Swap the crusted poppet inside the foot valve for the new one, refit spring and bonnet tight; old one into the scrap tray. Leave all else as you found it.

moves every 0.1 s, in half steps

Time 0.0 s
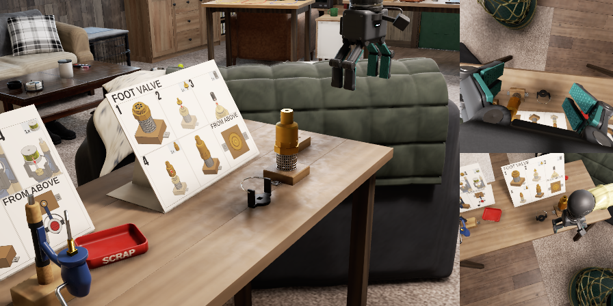C522 R566569519500600499427499431112e641522614

hold
B502500503
B506500512
B512500524
R499502498 B518501535
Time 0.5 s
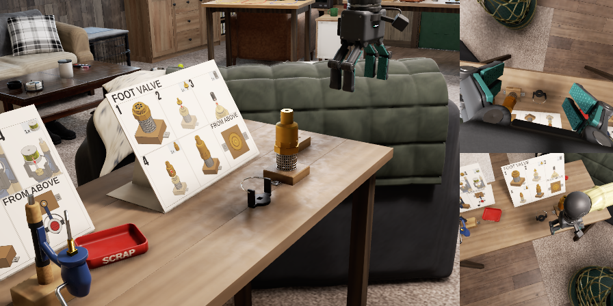C522 R564569514500600499431499428112e636522613

B523501546
R498500497 B528501555
B532502563
B535502571
R500502497 B538503575
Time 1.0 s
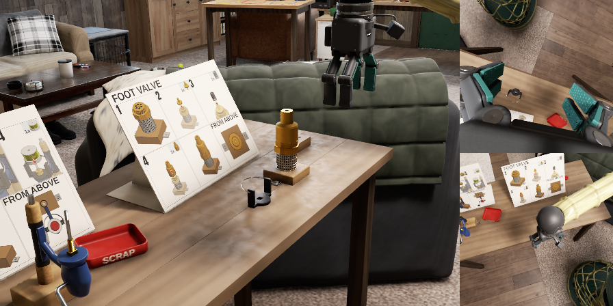C522 R554569489500600499449499414112e604522602

B539503577
B539503577
B539503576
B538503573
B535502568
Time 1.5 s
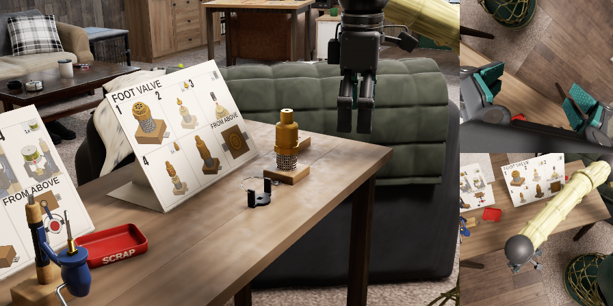C522 R551569456500600499476499403112e567522578

B532502562
B528502555
R500500500 B523501545
B517501532
R502496503 B512501523
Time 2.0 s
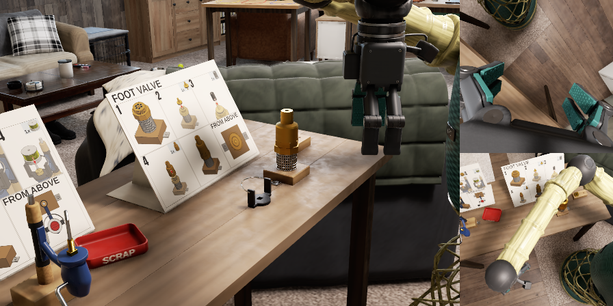C522 R553569437500600500492500400112e546522558

R502498503 B506501511
R500500503
hold
hold
hold
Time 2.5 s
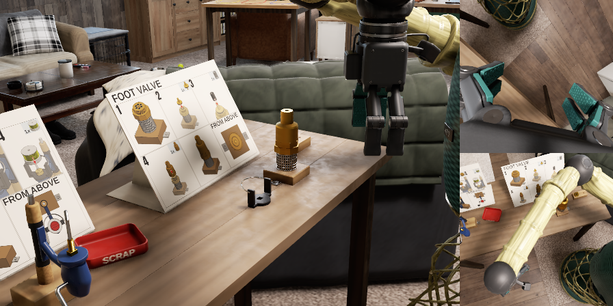C522 R553569436500600499493499400112e544522556

hold
hold
R499502516500514500488 B500500500
R495504535500530500500
R491504567500554500500
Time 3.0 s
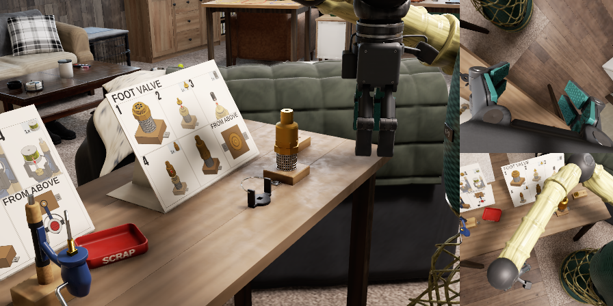C522 R553570441500600499478499402100e543521560

R488506591500576500500
R486510605500586500500
R484510606500590500500
R485510608500590497500
R487510607500590497512
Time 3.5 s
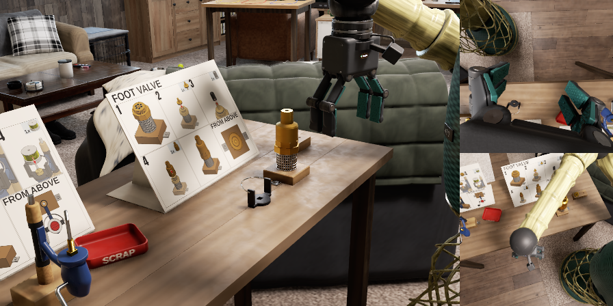C522 R549573469500600499414499449100e544512587

R487510607502590499500
R486510605502590499500
R486510605502590499500
R486510605502590499500
R486510605502590499500
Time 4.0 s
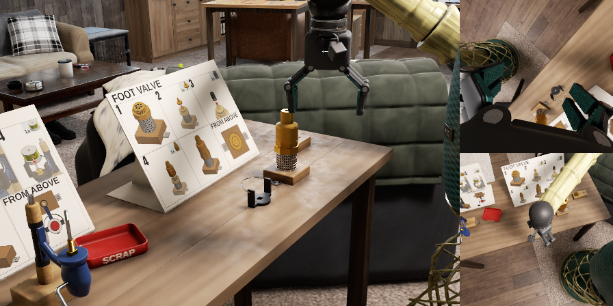C522 R544576497500600499405500531112e553501614

R486512605500590500500
R486512605500590500500
R487512607502590499500
R487512604503588500500
R487514604503590500500
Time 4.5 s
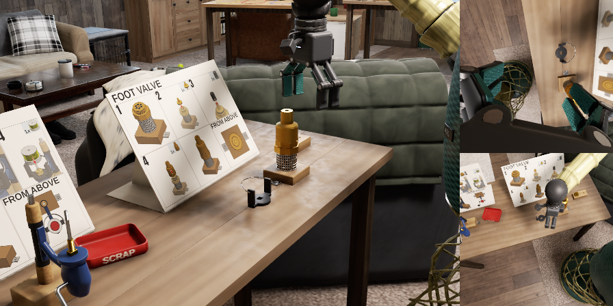C522 R540580526500600499460501591112e569493637

R487514604502590499500
R486514605502590499500e561484567
R485516604503588500500e561486560
R486518602503588500500e562486554
R486518602503590500500
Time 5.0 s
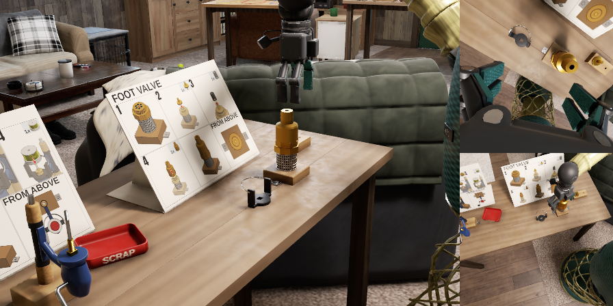C522 R536585554500600499542501591112e586488655

R487520600503586500500
R490522583503572500500
R491520557503554500500
R495514531503534500500
R498510511501516502500
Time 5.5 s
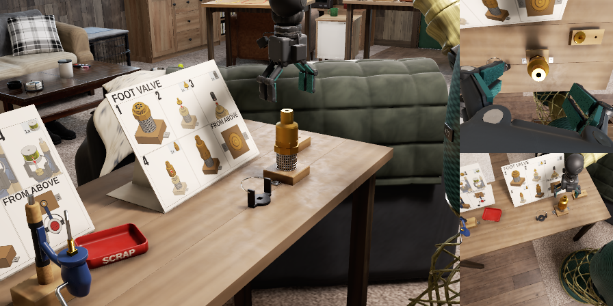C522 R533590571500600500582500557112e597486663

R500504503
R501500502502500499500
hold
R499500498500500500500
hold
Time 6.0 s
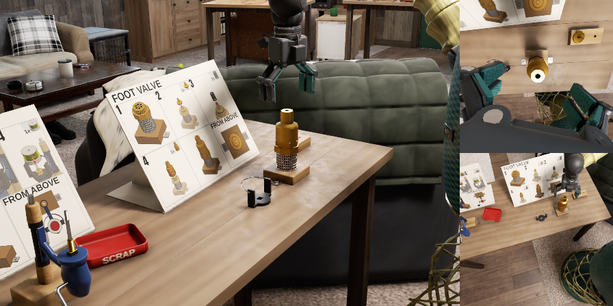C522 R533590571500600500583500556112e597486663

hold
R501512502500500500460
R500528503500500500460
R501542504500500500460
R501552504500500500476
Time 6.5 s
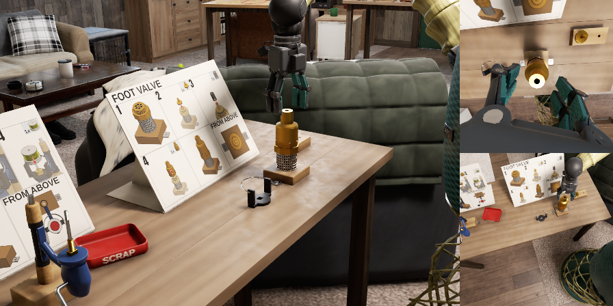C522 R533597572500600500583500556068e595487663

R500562503e471520496
R500564500e467520494
R500558500e470516492
R502546499e477512492
R502528499
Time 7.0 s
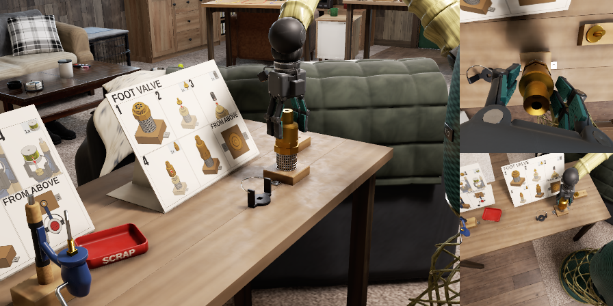C522 R534612572500600500583500556068e587492661

R500514500
hold
hold
R500500500500500500477
hold
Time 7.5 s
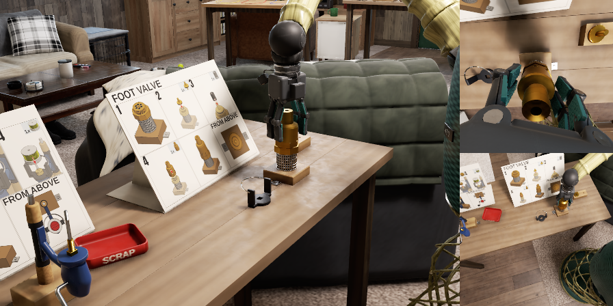C522 R533613572500600500583500556060e587492661

hold
hold
hold
hold
R502500499500454500500
R502500499500408500500
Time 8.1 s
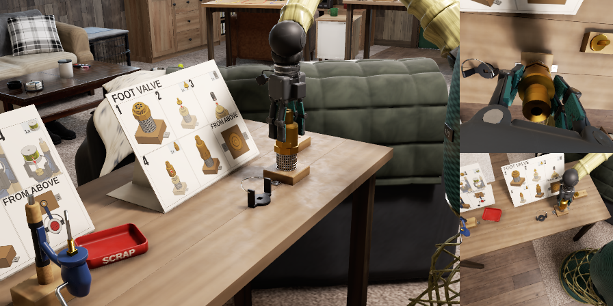C522 R533613572500600500568500573056e586494662

R502500499500390500500
R502500499500390500500
R502500499499392498500
R502500499499392498500
R500500500500392500500
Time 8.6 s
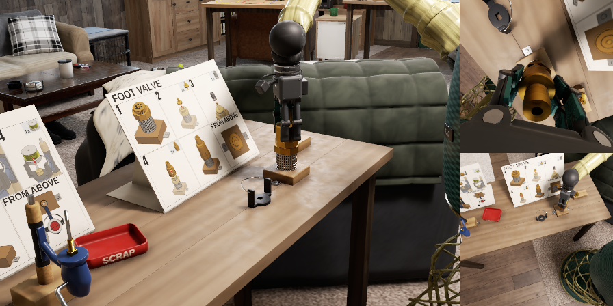C522 R533613572500600500474500597056e583505671

R500500500500394500500
R500500500499392498500e490544527
R502500499499392498500
R502500499499394498500
R500500497499394498500
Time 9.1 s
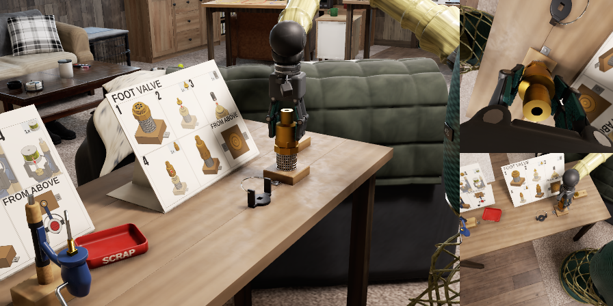C522 R533612572499600501405499530056e580515676

R500500497499394498500
R500500497499394498500
R500500497499394498500e493540517
R502500499498394497500
R502500499499392496500
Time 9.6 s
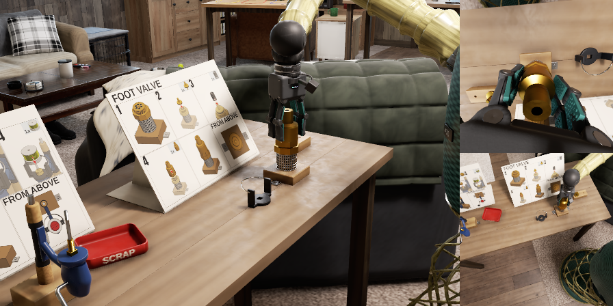C522 R533612572499600500423499437056e579524680

R502500496500392497500
R502500496500394497500
R503500498500394497500
R503500498502394499500
R503500498502394499500
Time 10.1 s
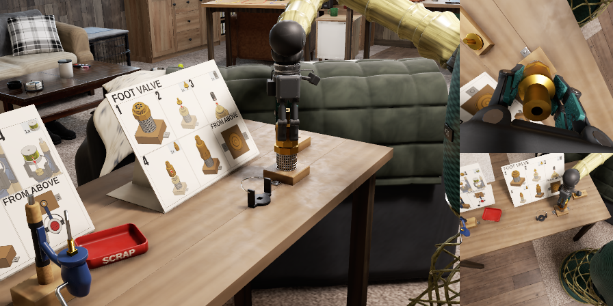C522 R533612572499600499511500401056e577531683

R503500498502394499500e491526504
R503500498502396499500
R503500498502400499500
R503500498502432499500
R503500498502472499500
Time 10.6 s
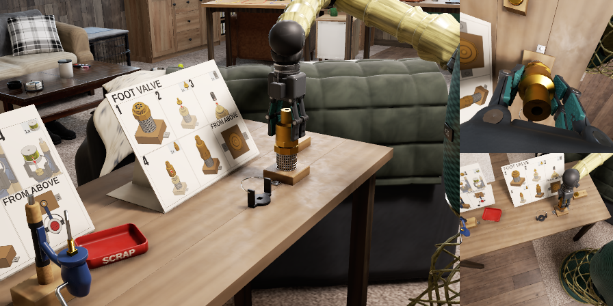C522 R533612572500600500578500438056e576536684

hold
hold
R502500499500500500500
hold
hold
hold
R500500500500500500500
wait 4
R502500499500504500514
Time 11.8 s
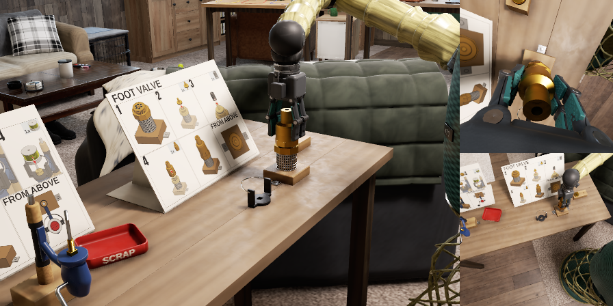C522 R533612572500600499579500439056e576536684

R503500500502514499509
R502500499502548499500
R500500497500584500500
R502498499501602502500
R501500502501606502500e505478494
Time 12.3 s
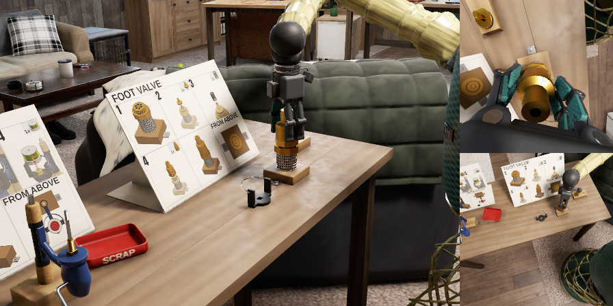C522 R533612572500600500527500404065e577532683

R499498498500606500500
R499500498500606500500
R502498499500606500500e504480492
R502500499500604500500
R500500500500606500500
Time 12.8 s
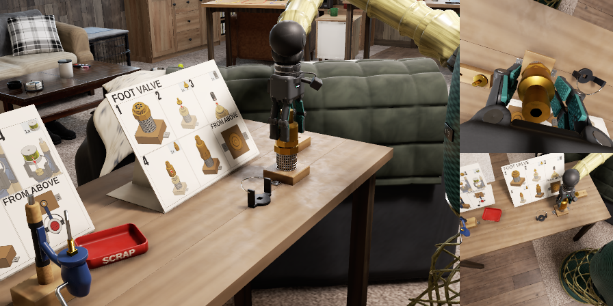C522 R533612572500600500435500424065e578526681

R500498500500606500500
R502498499500606500500
R502498499500604500500e505476489
R500500500502606499500
R499500498503606500500
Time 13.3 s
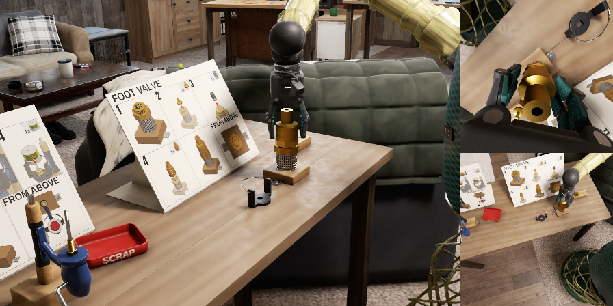C522 R533612572501600500401500513065e580519678

R499500498501608502500
R502498499500606500500
R501498502500606500500e510472486
R500500500501606502500
R499498498501604502500
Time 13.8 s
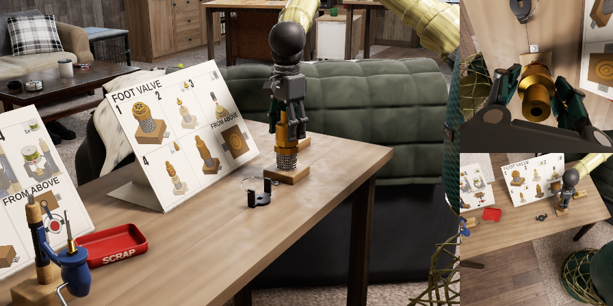C522 R533612572500600500457500590065e582510673

R500498497500606500500
R500498500500606500500
R501500502500608500500
R500500500501608502500e511458470
R500498497501610502500
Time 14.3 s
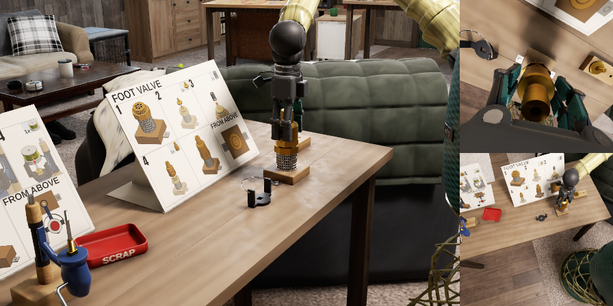C522 R533612572500600500553500585065e585498666

R499498498500604500480
R500498500500568500500
R500498500502526499500
hold
R502500499500492500500
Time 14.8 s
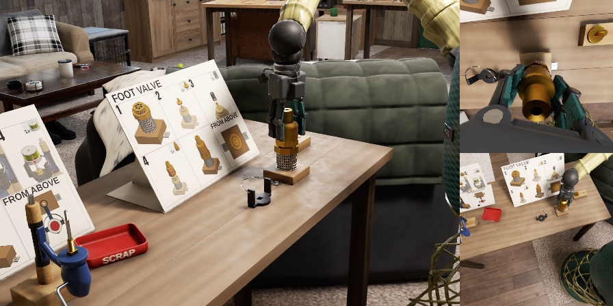C522 R533612572500600500582500557055e587492660

R502500499500452500500
R502500499500410500500
R502500499499392498500
R502500499499390498500
R502500499499392498500
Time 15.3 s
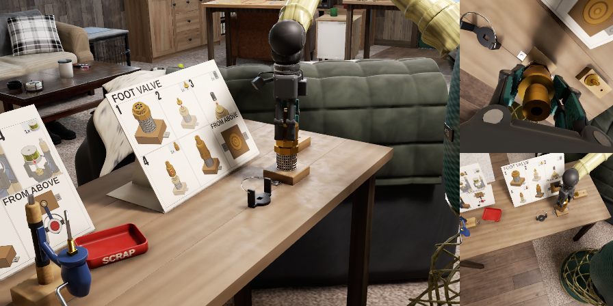C522 R533612572500600500513500599055e584501668

R502500499500392500500
R502500499499392498500
R502500499499392498500
R502500499499394498500e490546527
R502500499499394498500
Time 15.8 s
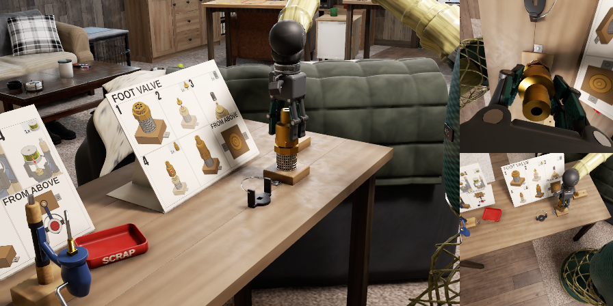C522 R533612572500600501424499565055e581512674

R502500499499394498500
R502500499499394498500
R502500499499394498500
R502500499498394497500
R502500499498392497500
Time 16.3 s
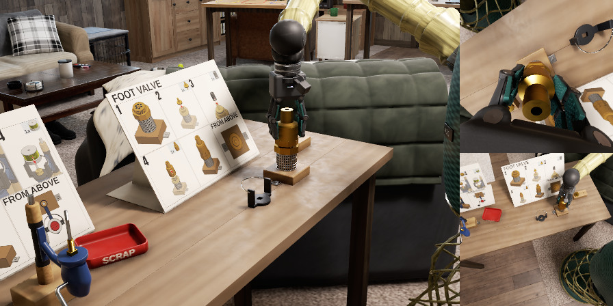C522 R533612572499600500404499471055e580520679

R502500499500392497500
R502500499502394499500e490532510
R502500499502394499500
R502500499499392498500
R502500499499392498500
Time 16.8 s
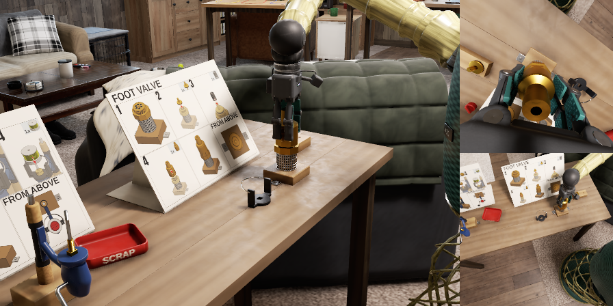C522 R533612572500600500472500404055e578528682

R502500499500392500500
R502500499500394500500
R502500499500394500500e494530509
R502500499500396500500
R502502499499400498500
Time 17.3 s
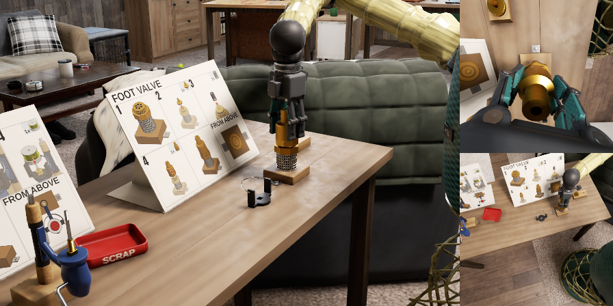C522 R533612572499600500565500424055e576535684

R502502499502432499500
R502502499500472500500
hold
hold
R500500500500500500500
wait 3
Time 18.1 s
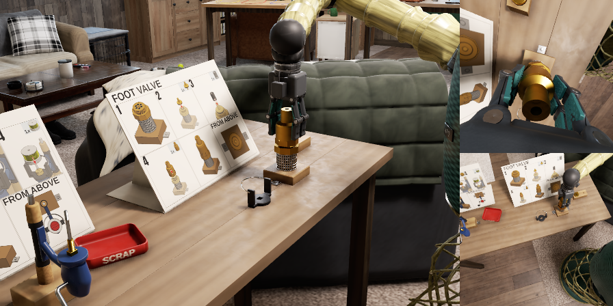C522 R533612572499600500580500440055e576536684

R500500500500502500515
R502500499500504500510
R502502499502512499500
R502500499502546499500
R500500497500584500500
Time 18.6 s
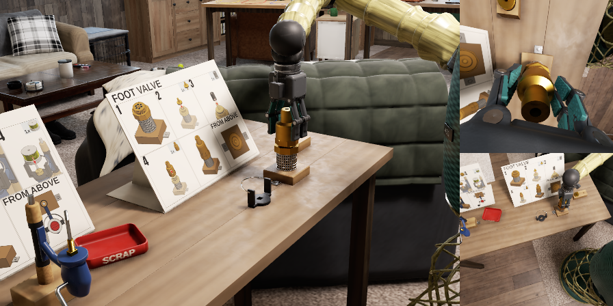C522 R533612572500600500563500422065e576535683

R499498498500602500500
R500500500500606500500e504482495
R500498500500606500500
R502500499500606500500
R502498499501606502500
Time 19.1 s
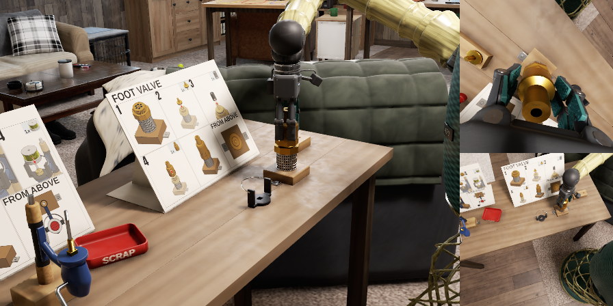C522 R533612572500600500470500405065e577529682

R499498498501606502500e504478492
R499498498500606500500
R500500500500606500500
R500500500500606500500
R502500499500606500500
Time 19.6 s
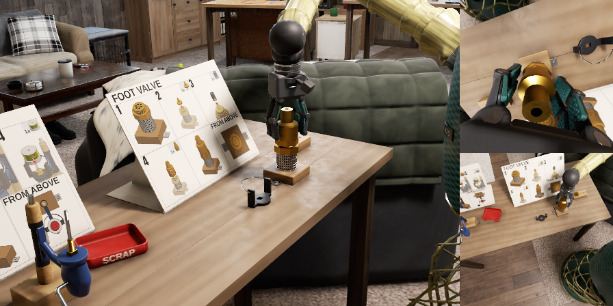C522 R533612572500600500404500474065e579522679

R502498499500606500500
R500498500501604502500e506474488
R500500500500606500500
R499500498500606500500
R500498500502606499500
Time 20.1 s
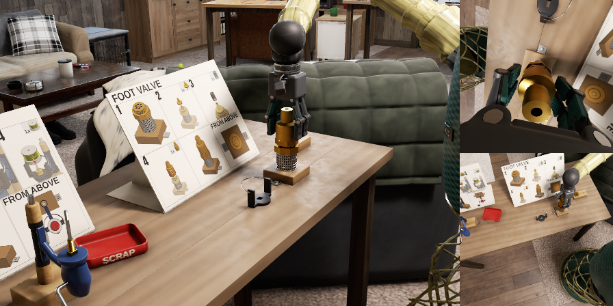C522 R533612572500600500425500566065e581514676

R500498497501606502500
R502498499501606502500
R500500500500606500500
R500498500500606500500e510466479
R500498500500608500500
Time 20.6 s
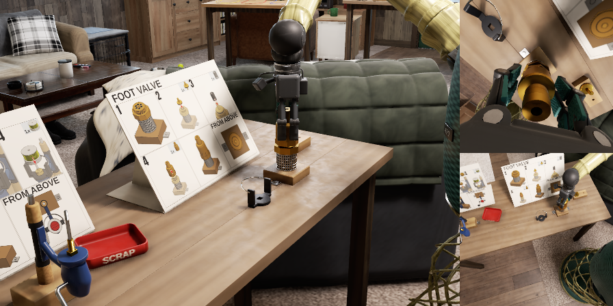C522 R533612572500600500515500599065e584504670

R500498500500610500500
R500500500500610500500
R502500499503604500480
R502498499502566499500
R499498498500526500500
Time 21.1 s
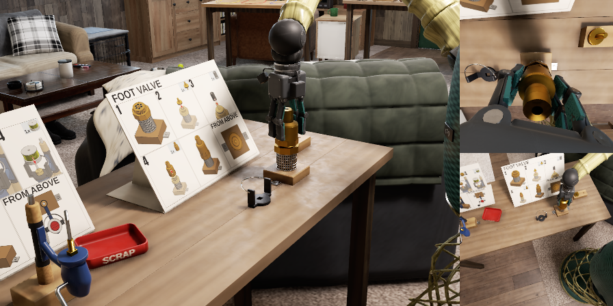C522 R533612572500600500582500558056e587492661

hold
R501500502500492500500
R501500502500452500500
R501500502500410500500
R501500502500392500500
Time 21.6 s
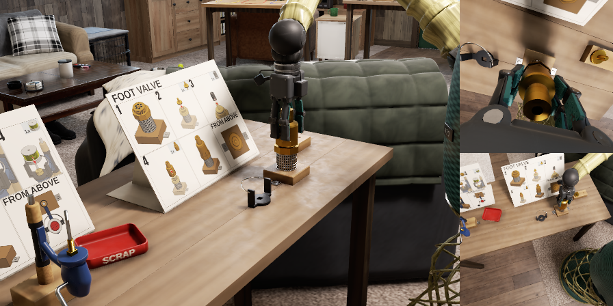C522 R533612572500600500550500586056e585496664

R500500500500392500500
R500500500500392500500
R500500500499392498500e489550532
R500500500499392498500
R500500500499392498500
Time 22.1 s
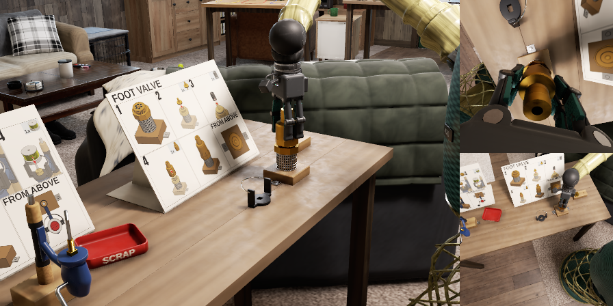C522 R533612572500600501454499589056e582508672

R499500498497392500500
R499500498497394500500
R499500498497394500500
R500500497499394498500
R500500497499392498500
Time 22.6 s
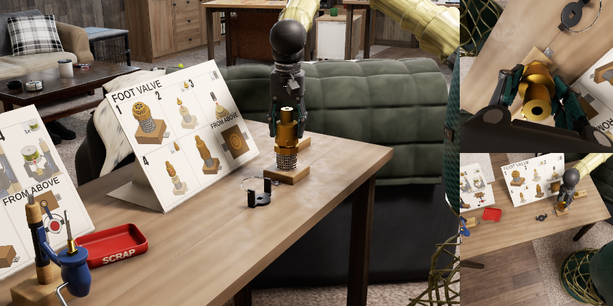C522 R533611573499600501401499510056e580517677

R500500497499394498500e491540519
R500500497498392497500
R502500496498392497500
R502500496500392497500
R502500496500394497500
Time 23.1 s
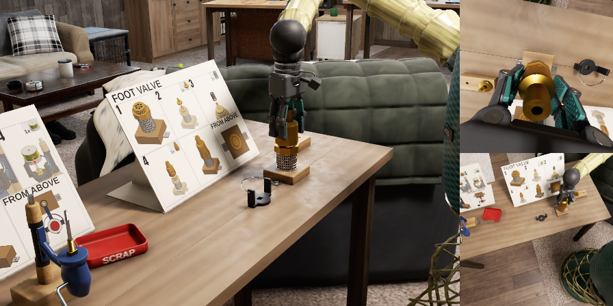C522 R533611573499600500438499422056e579525681

R502500496500394497500
R503500498500394497500
R503500498500394497500e491530509
R503500498500394497500
R503500498502394499500
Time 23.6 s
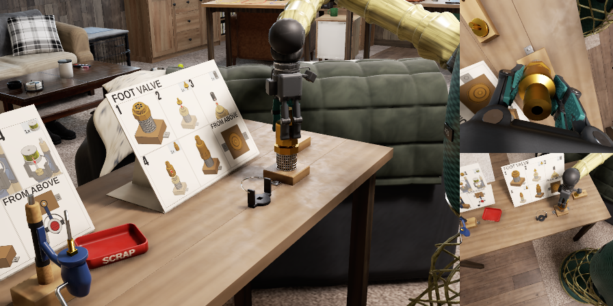C522 R533611572500600500531500405056e577533683

R503500498502394499500
R504500499502398499500
R504500499502432499500
R504502499502474499500
hold
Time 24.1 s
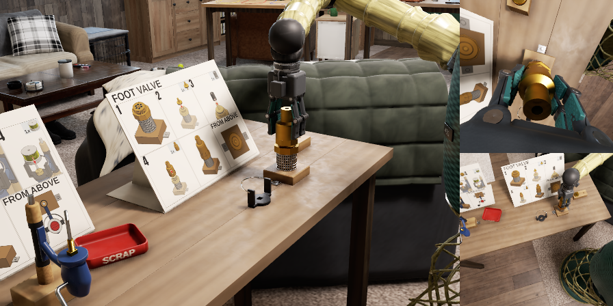C522 R533611572500600500580500440056e576536684

hold
R502500499500500500500
hold
hold
hold
R500500500500500500500
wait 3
R502500499500502500514
R504500499502512499509
R503500500502548499500
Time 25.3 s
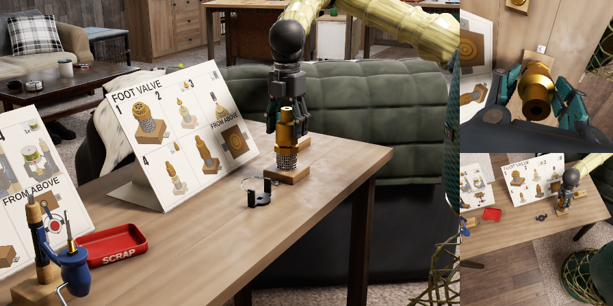C522 R533611572500600500578500437065e576535684

R500500500500584500500
R500500500501602502500
R502500499501606502500e504480495
R500498497500606500500
R502500499500606500500
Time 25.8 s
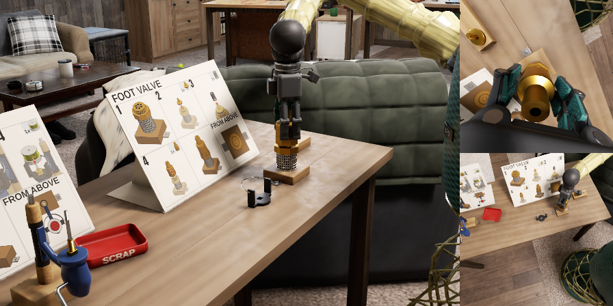C522 R533611572500600500499500400065e577530682

R500500500500606500500
R500498500500606500500
R499498498500606500500e506478491
R500498500501606502500
R500500500501606502500
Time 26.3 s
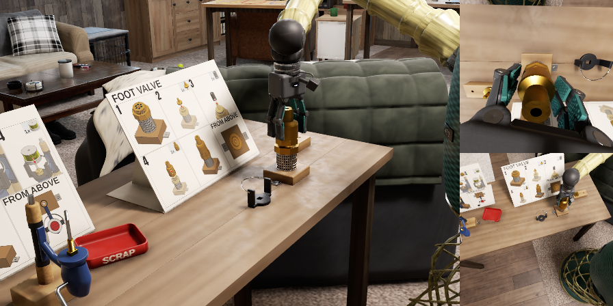C522 R533611572500600500416500446065e579523680

R502498499500606500500
R500498497500606500500e505474489
R499500498500604500500
R500500500500606500500
R502498499500606500500
